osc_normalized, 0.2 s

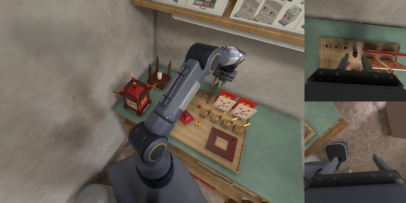R 343 -464 417, 0 0 -100, 0 -100 0, 110. L 650 372 182, 15 9 -99, 51 -86 0, 40. Base. Head 62 55. Camera 7 63 794, 27 51 -82, 88 -47 0

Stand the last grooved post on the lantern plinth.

[0.000, 0.000, 0.000, 0.000, 0.000, 0.000, -1.00, 0.009, 0.005, -0.067, 0.000, 0.001, -0.014, 0.28, 0.000, 0.000, 0.000, 0.000, 0.000]
